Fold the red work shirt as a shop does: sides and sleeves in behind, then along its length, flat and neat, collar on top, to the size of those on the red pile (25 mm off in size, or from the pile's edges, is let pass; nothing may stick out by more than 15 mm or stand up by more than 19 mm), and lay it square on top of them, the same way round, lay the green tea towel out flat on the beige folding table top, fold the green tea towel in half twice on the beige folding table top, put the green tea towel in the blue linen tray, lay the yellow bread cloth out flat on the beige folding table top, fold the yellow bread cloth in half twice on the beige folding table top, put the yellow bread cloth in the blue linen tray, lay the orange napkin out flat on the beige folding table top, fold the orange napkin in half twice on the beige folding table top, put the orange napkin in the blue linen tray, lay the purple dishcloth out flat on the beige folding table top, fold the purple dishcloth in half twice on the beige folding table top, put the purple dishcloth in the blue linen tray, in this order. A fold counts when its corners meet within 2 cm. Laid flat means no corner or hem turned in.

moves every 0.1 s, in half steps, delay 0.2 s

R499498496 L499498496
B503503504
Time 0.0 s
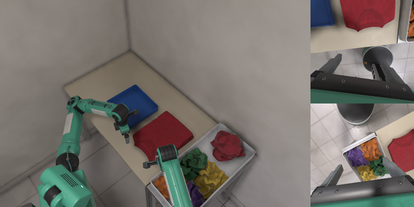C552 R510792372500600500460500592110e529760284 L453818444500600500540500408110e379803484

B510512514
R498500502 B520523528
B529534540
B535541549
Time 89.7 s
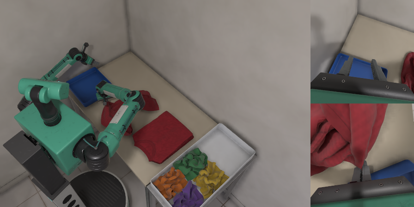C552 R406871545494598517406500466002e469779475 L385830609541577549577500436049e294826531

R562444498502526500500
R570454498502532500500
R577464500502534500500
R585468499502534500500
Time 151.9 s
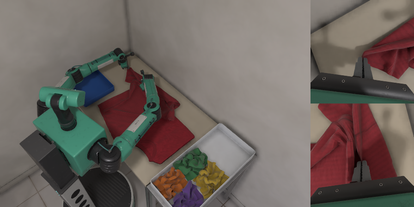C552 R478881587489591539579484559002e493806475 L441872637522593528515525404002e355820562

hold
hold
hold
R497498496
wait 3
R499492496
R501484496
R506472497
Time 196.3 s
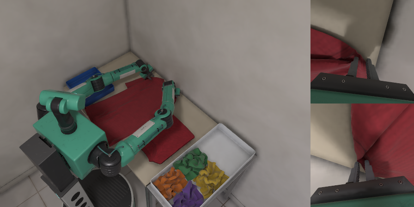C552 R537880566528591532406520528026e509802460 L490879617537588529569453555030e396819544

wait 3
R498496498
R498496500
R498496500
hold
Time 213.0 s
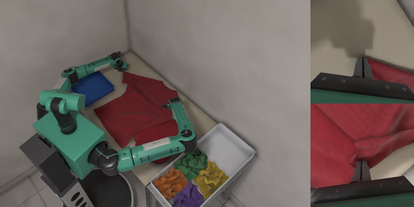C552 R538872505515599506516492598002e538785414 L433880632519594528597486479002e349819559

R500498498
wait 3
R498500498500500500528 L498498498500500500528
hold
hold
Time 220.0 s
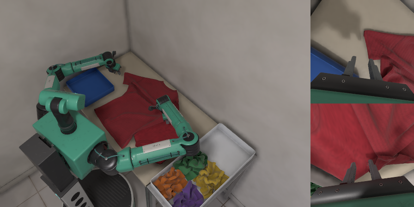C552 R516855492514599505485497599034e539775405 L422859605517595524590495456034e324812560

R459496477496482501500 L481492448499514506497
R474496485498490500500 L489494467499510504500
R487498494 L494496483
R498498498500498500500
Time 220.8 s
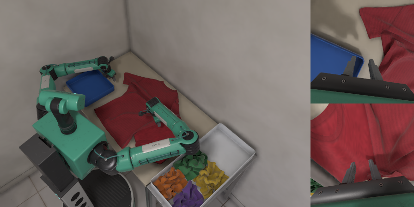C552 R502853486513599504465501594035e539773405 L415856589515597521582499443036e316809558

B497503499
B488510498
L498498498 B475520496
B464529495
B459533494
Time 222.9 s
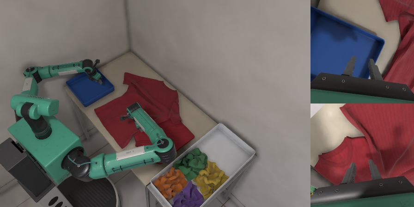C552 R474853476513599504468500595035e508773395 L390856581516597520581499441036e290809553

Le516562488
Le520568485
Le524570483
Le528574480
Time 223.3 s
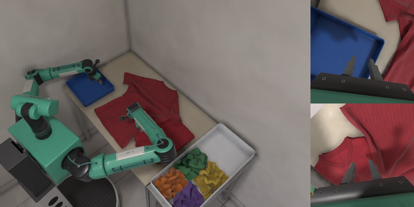C552 R474853476513599504468500595035e509773394 L390856581516597520581499441036e292820551

Le533574477
Le539574475
Le545574472
Le548570467
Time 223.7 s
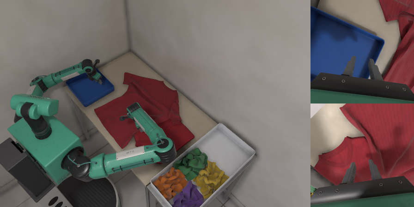C552 R474853476513599504468500595035e508773394 L390856581516597520581499441036e296831548

Le554568464
Le559566462
Le563562461
Le560550464
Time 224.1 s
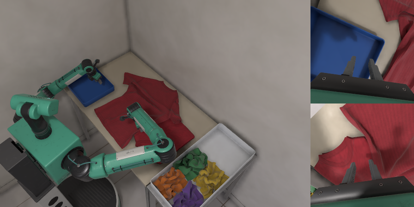C552 R474853476513599504468500595035e508773394 L390856581516597520581499441036e307850539

hold
hold
hold
hold
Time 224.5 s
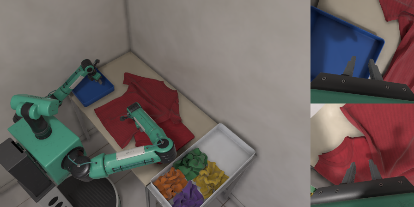C552 R474853476513599504468500595035e508773394 L390856581516597520581499441036e315857534

R493500495500498500500 L499498490500502500500
R486504490498494502500 L497500480500504500500e490498501
R474510483499488504500 L495502462500506502500e471490508
R463514477499484504500 L495502446498510502500e456482514
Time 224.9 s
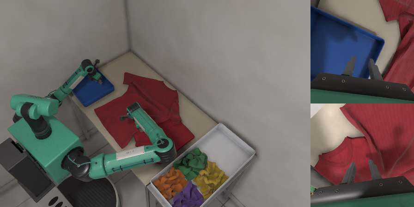C552 R474853476513599504467501595035e508773394 L390856581516597520580499440036e314856534

R454518470497480506500 L493504430498512502500e450478515
R449520467495478509503 L491506420498514502503e447474513
R445522465495476509500 L490508415496516503500e451472513
R443522465495476509496 L492506414496518503500e456468514
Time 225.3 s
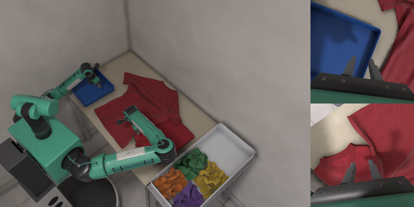C552 R467856472510599504457501590035e509775394 L389857571516597519576500435036e306853536

R445526467495476509500 L493510418496516503496e462466517
R447528469497476508500 L493516420496514503495e466466517
R450534471497482506500 L494528424496512501500e468468514
R452536474498492502500 L496534430e471470512
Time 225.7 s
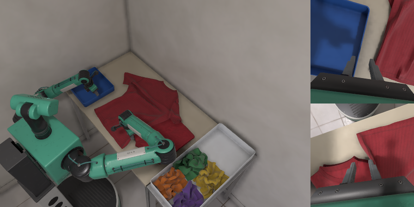C552 R456861465503600501442501582034e509778395 L388859554515598516569501427035e296847539

R457544480 L496546440e478482505
R464548485 L497554450
R474548487 L497558464
R485542492 L499552476
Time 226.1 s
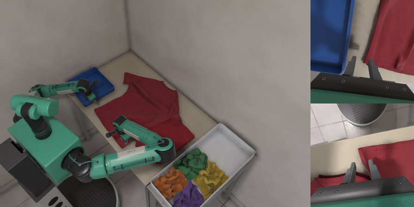C552 R446869460501600500436500577034e509783400 L387866539516598514565500424034e290841541

R493530495 L498538488
R497518496 L499524494
R497508496 L500510498
hold
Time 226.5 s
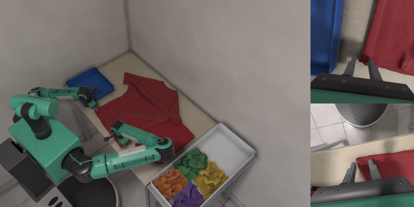C552 R442878459500600500436500577034e508789404 L386877534516598513565500424034e288845538

hold
L498500498
L498504498
L500508498
L500510498
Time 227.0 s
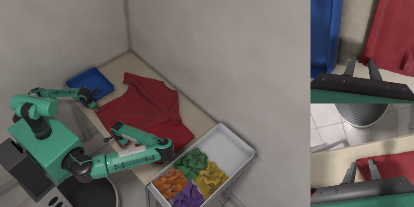C552 R442879458500600500436500577034e508790404 L386879534516598513565500424034e287846537

L500510498
L500508500
L500508500
L498510498
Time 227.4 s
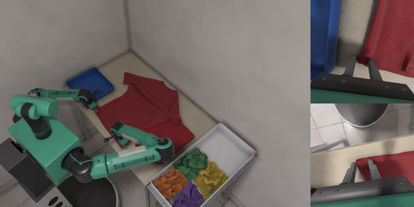C552 R442879458500600500436500577034e508790404 L386881534516598513565500424034e287846537

L498498498
hold
hold
hold
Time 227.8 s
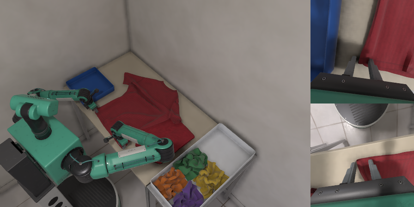C552 R442879458500600500436500577034e508790404 L386882534516598513565499424034e287846537

hold
hold
R500500498
R500506498
R500510498
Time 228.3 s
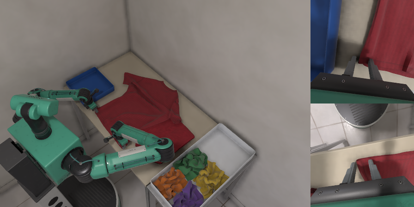C552 R442879458500600500436500577034e508790404 L386882534516598513565500424034e287846537

R498510498
R498510498
R500512498
R500512498
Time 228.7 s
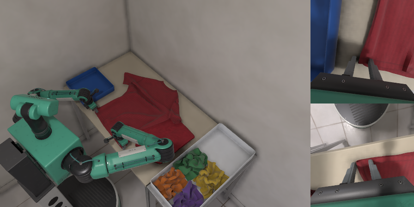C552 R442882458500600500436500577034e508791404 L386882534516598513565500424034e287846537

R500512498
R500498498
R500498498
L500498498
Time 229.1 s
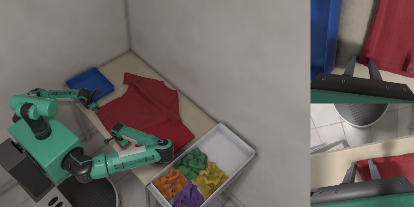C552 R442883458500600501436499577034e508792404 L386882534516598513565500424034e287846537

hold
hold
hold
R501500496500500500493 L498498500500500500493
R503500494500500500486 L494498503500500500486
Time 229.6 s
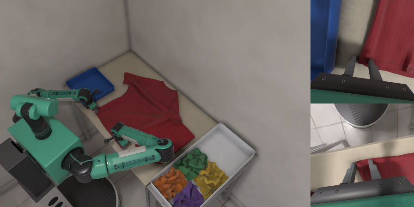C552 R442882458500600500436500577034e508792404 L386882534516598513565500424034e287847537

R505500493 L493500505
R505500493500500500479 L495500505500500500493
R505500491 L495500505
R505500491500500498495 L495498505500500500496
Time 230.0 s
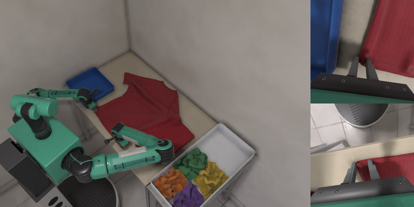C552 R442882457500600500436500577020e508792403 L385882535516598513565500424013e286846537

R505498491 L494498503
R503498494500500500495 L494500503500500500495
R503500494 L495500505
R503500492 L495498505
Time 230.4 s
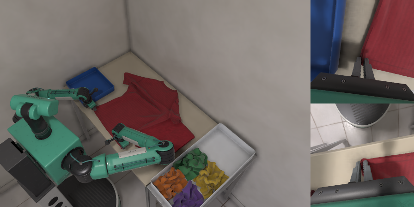C552 R444882456500600500436500577003e509791401 L384882536516598513565499424002e284845537

R503500494
hold
hold
hold
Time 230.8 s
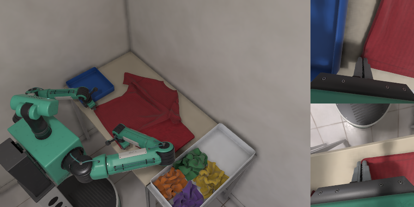C552 R444882455500600500436500577003e509791399 L384881537516598513565499424002e284845537

hold
R498496498 L498494500502500502500
R494490503 L496488501505500503500
R491482507 L494476501509498505500
R485476510 L490464501511496505500
R482470513 L489452506515496506500
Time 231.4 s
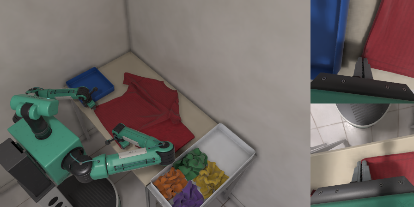C552 R444881456500600500436500577003e509791400 L383880537515598515565502424002e284844537

R478468515 L485448508517496510500
R476470517 L483448508517496510500e520470526
R472472520 L479450511517494510500e512454531
R470476520 L474452516519494509500e504446530
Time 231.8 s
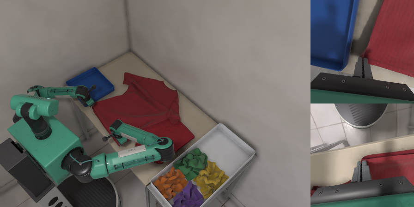C552 R440875459500600500436500577003e508788404 L381871538509596526566513426002e287842540

R470480520 L472456518521494509500e501448524
R474484518 L472462518521494509500e499450522
R476486515 L476468515517494508500e498454518
R481490511 L481476511513496504500e498464514
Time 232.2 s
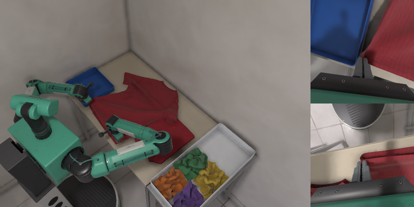C552 R433870464500600500436500577003e505786413 L375860543501591541568530433002e288829547

R489494508 L489484506508498503500
R494498503 L494492501
R498498498
hold
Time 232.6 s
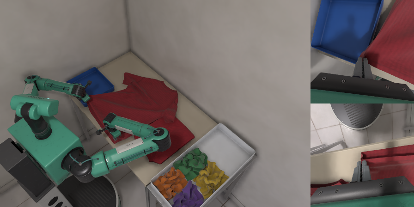C552 R431869466500600500436500577003e504785416 L372857545498588547569535437002e287824548

hold
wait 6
R501500494 L501502496498500500500e501488504
R503502490 L501506492496500499500
R504506483 L504512485494502497500e497484505
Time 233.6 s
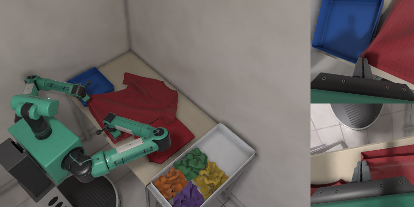C552 R431869466500600500436500577003e504785416 L372857545498588547569535436002e287824548

R507508477 L507520477489504495500
R508510473 L508526473487504494500
R510512470 L510530468483504494500
R510514468e509502477 L510532468483504494500
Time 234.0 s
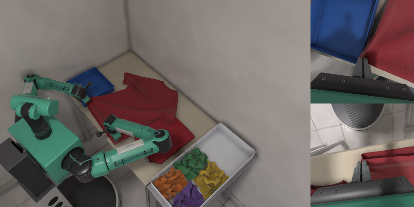C552 R432871462500600500436500577003e505787413 L374862541502592540568528433002e286822549

R512516468 L510532468483506492500
R512516470 L508534469483506492500
R510518470 L506536469483504494500
R510518472 L506536471483504494500
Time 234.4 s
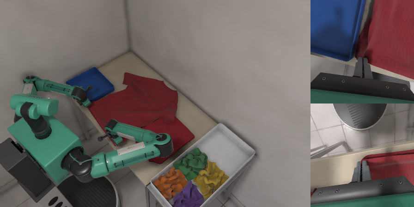C552 R435875456500600500436500577003e507788407 L376869534507596528567516427002e284825547

R511520474 L506534471483504494500
R511518478 L506530473485502494500
R509514481 L505526477487502496500
R506510485 L504518483490502497500e495516493
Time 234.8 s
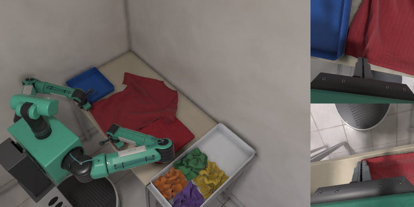C552 R437878451500600500436500577003e508790403 L377876529511598518565506425002e282827545

R503506490 L503510490494502497500
R501502494 L501504494
hold
hold
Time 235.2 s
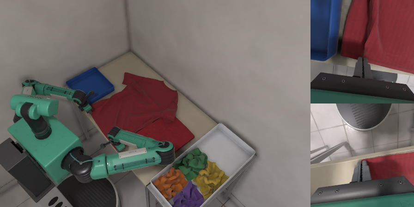C552 R438880449500600500436500577003e509791400 L378879527513598511565500424002e281830544

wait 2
L495498495
R497498496 L490498489
R495498495 L484498484
R495498493 L481498482
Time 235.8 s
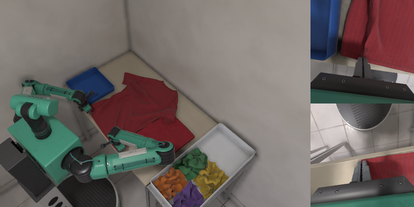C552 R438880449500600500436500577003e509792400 L377879526513598511565500424002e280830543

R497498492 L484498484
R497498494 L488498487498500500500
R497500496 L493498491
hold
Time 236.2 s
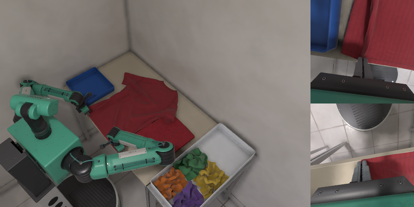C552 R437880448500600500436500577003e509792400 L374879523514598511565500424002e278829543

hold
hold
R500498498500500500527 L500498498500500500528
hold
hold
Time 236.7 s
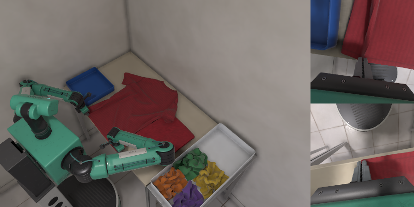C552 R437880448500600500436500577003e509792400 L374879523513599511565500424002e277829542

hold
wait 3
R500488498 L502490500502500500500
R500476498 L504478499504500497500
R504458501 L508462499505500495500
